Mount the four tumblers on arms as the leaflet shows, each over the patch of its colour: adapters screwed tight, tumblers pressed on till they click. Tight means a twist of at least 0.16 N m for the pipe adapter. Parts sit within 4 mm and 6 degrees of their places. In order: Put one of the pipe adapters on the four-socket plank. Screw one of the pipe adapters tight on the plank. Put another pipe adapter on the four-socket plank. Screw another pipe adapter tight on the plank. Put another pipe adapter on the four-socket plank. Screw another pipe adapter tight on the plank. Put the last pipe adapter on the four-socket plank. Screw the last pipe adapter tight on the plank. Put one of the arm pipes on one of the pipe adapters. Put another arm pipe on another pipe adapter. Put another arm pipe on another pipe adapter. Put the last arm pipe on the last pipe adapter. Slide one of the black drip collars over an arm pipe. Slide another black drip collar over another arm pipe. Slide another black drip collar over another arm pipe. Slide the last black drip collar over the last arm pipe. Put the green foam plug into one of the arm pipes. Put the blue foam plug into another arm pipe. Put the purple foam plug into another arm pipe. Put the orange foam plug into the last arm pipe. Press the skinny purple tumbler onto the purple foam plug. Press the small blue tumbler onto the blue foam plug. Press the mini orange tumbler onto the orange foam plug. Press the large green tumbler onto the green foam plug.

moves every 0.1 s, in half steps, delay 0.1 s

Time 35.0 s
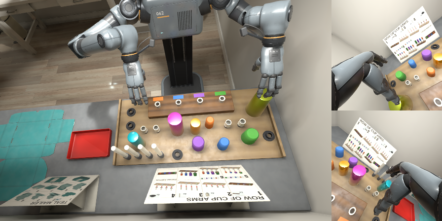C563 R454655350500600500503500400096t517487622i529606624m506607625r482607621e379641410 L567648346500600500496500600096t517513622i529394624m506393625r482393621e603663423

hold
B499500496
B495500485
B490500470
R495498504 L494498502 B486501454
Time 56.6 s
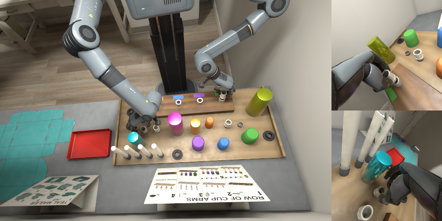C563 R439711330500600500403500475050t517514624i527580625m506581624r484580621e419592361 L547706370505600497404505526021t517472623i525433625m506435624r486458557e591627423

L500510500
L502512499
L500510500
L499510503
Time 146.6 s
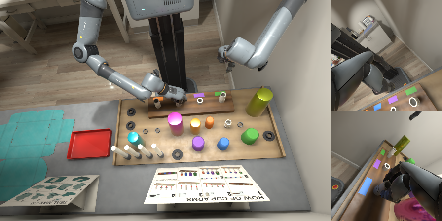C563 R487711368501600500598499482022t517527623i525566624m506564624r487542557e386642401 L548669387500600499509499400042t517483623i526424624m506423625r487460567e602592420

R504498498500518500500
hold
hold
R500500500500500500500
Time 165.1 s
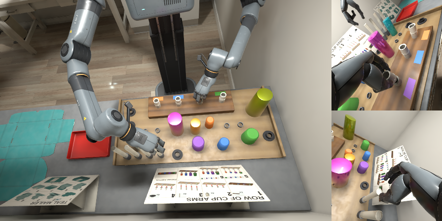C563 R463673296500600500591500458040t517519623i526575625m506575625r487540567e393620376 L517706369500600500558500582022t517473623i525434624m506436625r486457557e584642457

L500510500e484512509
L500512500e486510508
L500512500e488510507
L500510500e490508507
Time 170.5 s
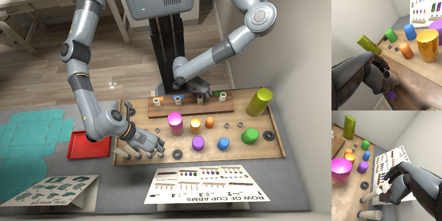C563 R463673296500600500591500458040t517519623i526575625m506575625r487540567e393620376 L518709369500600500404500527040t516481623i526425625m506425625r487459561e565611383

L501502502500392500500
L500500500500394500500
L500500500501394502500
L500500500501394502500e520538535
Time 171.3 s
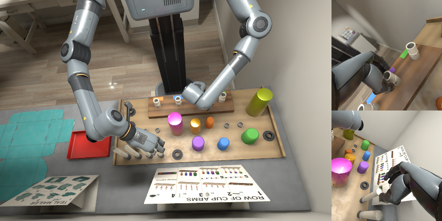C563 R463673296500600500591500458040t517519623i526575625m506575625r487540567e393620376 L517709370500600501477501403042t516482623i526424625m506424625r487460566e569628395

L502500499498392501500
L500500500499394503500
L500500500499392503500
L502500499498390501500
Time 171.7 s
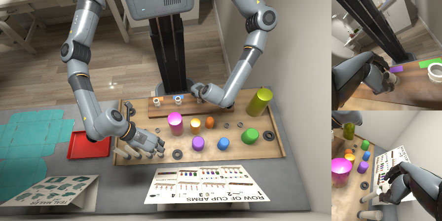C563 R463673296500600500591500458040t517519623i526575625m506575625r487540567e393620376 L517709370500600501555500416042t516482623i526424625m506424625r487460566e579632408

L500500500498392501500
L500500500498392501500e541500594
L500500500498394501500
L500500500496394500500
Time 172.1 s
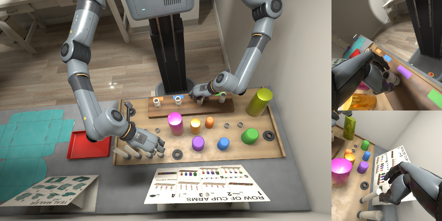C563 R463673296500600500591500458040t517519623i526575625m506575625r487540567e393620376 L518709369501600502598500482042t516482623i526424625m506424625r487460566e589632426

L496498502496398500500e522490571
L496498502496410502500e504508570
L496498502496428502500e489524566
L496498502498456501500
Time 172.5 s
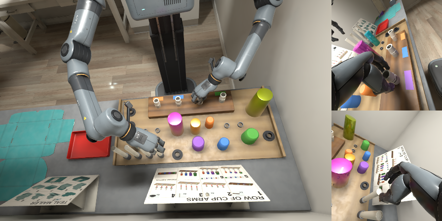C563 R463673296500600500591500458040t517519623i526575625m506575625r487540567e393620376 L518709369500600501584499554042t516482623i526424625m506424625r487460566e593632441

L496498500497484499500
L497498499497498499500
hold
Lt501498500i500502500m500502500
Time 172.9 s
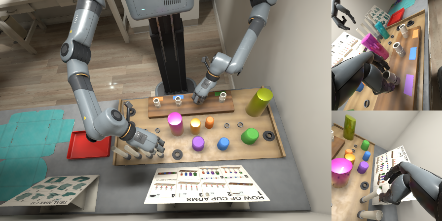C563 R463673296500600500591500458040t517519623i526575625m506575625r487540567e393620376 L517709369500600500571500570042t516482623i526424625m506424625r487460566e591634447

L500498500t501492500i499508500m500508500e495504504
L500496500500502500500t500488500i499512500m500512500e492508508
Lt500489500i499512500m500512500e491510510
L499502498498502501500t500490500i499506500m500506500
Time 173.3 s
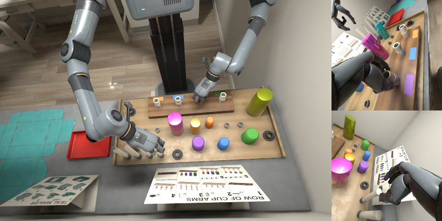C563 R463673296500600500591500458040t517519623i526575625m506575625r487540567e393620376 L517708369500600500572500570027t517476623i525432625m506431625r487460566e591635448

Lt500499499i500503499m500501499e494508507
L500502500500502500500t501493498i500505498m500502498r500500499
L500502500499518498500t501487496i499508497m500505497r500500497
L500502500499538498500t502484495i499509497m500507497
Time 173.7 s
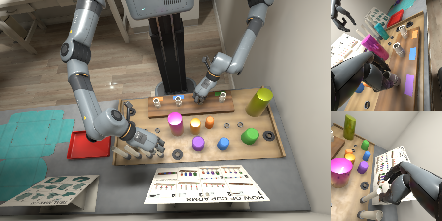C563 R463673296500600500591500458040t517519623i526575625m506575625r487540567e393620376 L517708369500600500573501569023t517475624i525434625m506436624r487460566e590636449

L500502500502560499500t501484496i499510498m500507498r500500497
L500500500502578499500r500500497
L500500500500594500500
L500502500500606500500i499510497r500500497
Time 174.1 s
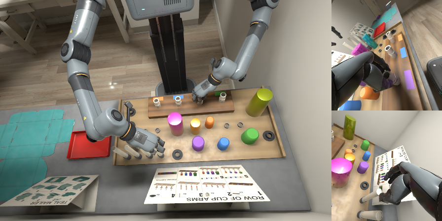C563 R463673296500600500591500458040t517519623i526575625m506575625r487540567e393620376 L517709369500600500594500534021t517473623i525434625m506436624r487460562e591634440

L500502500500610500500
L498502501501610497500r500499497
L499502503501610497500
L501502502501610497500
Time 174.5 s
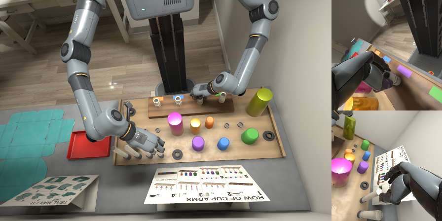C563 R463673296500600500591500458040t517519623i526575625m506575625r487540567e393620376 L517709369500600499590500457021t516474623i525435625m506437624r487459559e585635422

L501502502499608498500t502484496r500499499
L499500503499610498500
L501502502500610496500
L501502502500610496500
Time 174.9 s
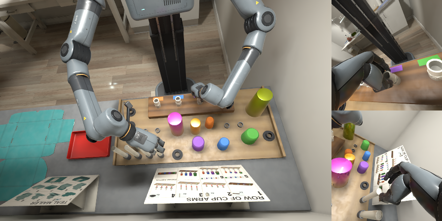C563 R463673296500600500591500458040t517519623i526575625m506575625r487540567e393620376 L517709370499600500531500405021t517474624i525435625m506437624r487458557e576632404

L501500502499608498500
L501500502499610498500
L501502502499610498500
L501502502499610498500
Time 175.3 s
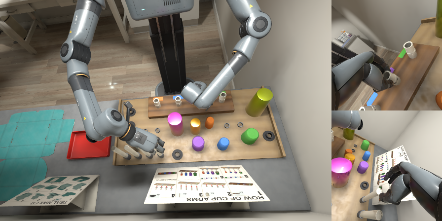C563 R463673296500600500591500458040t517519623i526575625m506575625r487540567e393620376 L518709370499600500452500412021t517474624i525435625m506437624r487458557e568627393

L500500500499610498500
L500500500499608498500
L500500500499608498500
L500500500499608498500e509460485
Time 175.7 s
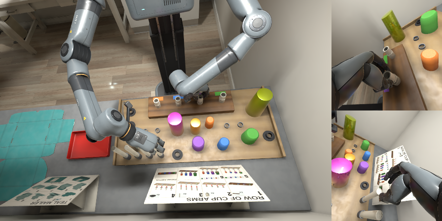C563 R463673296500600500591500458040t517519623i526575625m506575625r487540567e393620376 L518709370500600500403500476021t517474624i525435625m506437624r487458557e565619386

L500500500500608500500
L500500500500606500500
L500500500499608498500
L498500501499608498500
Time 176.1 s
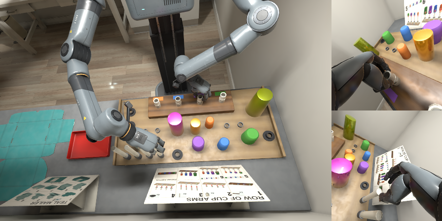C563 R463673296500600500591500458040t517519623i526575625m506575625r487540567e393620376 L518709369499600500415500553021t517474624i525435625m506437624r487458557e568609383

L498500501501594497500
L498500501500576500500
L498500501500544500500
L498500501500516500500
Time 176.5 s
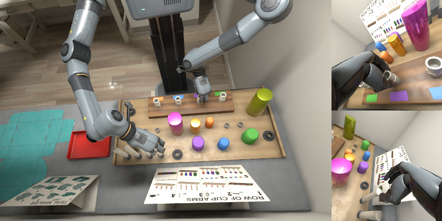C563 R463673296500600500591500458040t517519623i526575625m506575625r487540567e393620376 L518709369500600500470500595021t517474624i525435625m506437624r487458557e571597382

hold
hold
L498500501500492500500t500491498i500505499m500503499
L498500501500486500500t500499500i500501500m500501500
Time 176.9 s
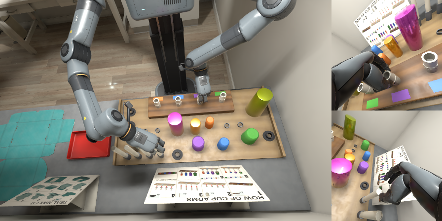C563 R463673296500600500591500458040t517519623i526575625m506575625r487540567e393620376 L518709369500600500477500597021t517473624i525435625m506437624r487458557e572595382

L498500501500478500500t500501500i500499500m500499500
L500500500500470500500t501502500i500499500m500499500
L501502502501456502500t501502500i500498500m500498500
L501502502501442502500t501502500i500497500
